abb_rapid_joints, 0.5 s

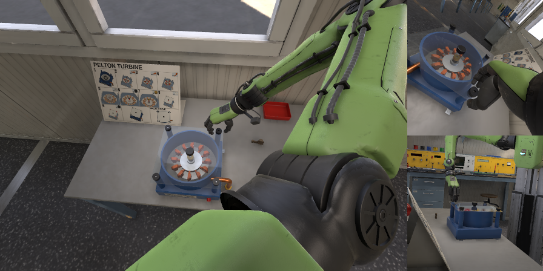R joints -53 111 111 7 68, 385 -333 175, 1 -3 -100, 63 78 -2, 40, tips 15 19 124, 24 74 125, 6 74 125, -10 40 66. Torso joints 758. Base. Head -37 57. Camera 105 -43 759, 43 -33 -84, -61 -80 0
MoveAbsJ [-53.5,111.3,111.0,7.4,68.3], vmax, fine, tool0;
g_MoveTo 39.8;
Set_thumb [14.7,19.4,124.2];
Set_index [24.0,74.2,125.3];
Set_middle [6.3,74.2,125.5];
Set_ring [-9.8,40.3,65.7];
Set_torso [757.7];
Set_base [0.0,0.0,0.0];
Set_head [-37.3,57.3];

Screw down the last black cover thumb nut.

MoveAbsJ [-56.3,119.2,107.4,16.0,58.7], vmax, fine, tool0;
g_MoveTo 39.9;
Set_thumb [14.8,19.1,124.2];
Set_index [23.9,74.3,125.3];
Set_middle [6.2,74.0,125.5];
Set_ring [-9.8,40.7,65.5];
Set_base [-0.2,0.0,0.0];
